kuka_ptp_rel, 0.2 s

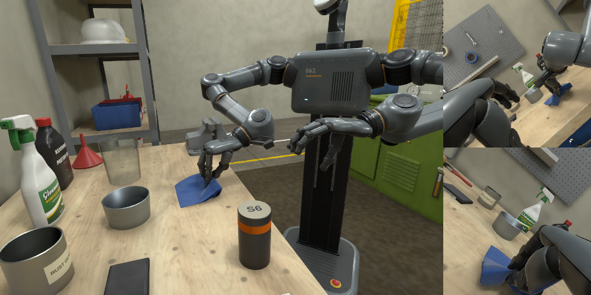R joints 63 58 -85 109 18 -95 117, 630 -232 50, 29 -27 -92, 69 -61 40, 0, tips 15 36 124, 24 49 124, 6 49 125, -13 47 121. L joints 55 72 -73 117 16 -3 62, 574 31 137, 32 -48 -82, -47 67 -57, 84, tips 17 4 124, 28 -97 125, 6 -97 125, -17 -97 121. Torso joints 669. Camera 1153 131 355, -81 -49 -32, -50 86 -4

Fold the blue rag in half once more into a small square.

R: PTP_REL {A1 5.15, A2 0.75, A3 -5.98, A4 0.56, A5 3.06, A6 1.41, A7 3.45}
R: GRIP(0.6)
L: PTP_REL {A1 -0.14, A2 -0.08, A3 0.07, A4 -0.05, A5 -0.07, A6 0.00, A7 -0.04}
L: GRIP(83.7)
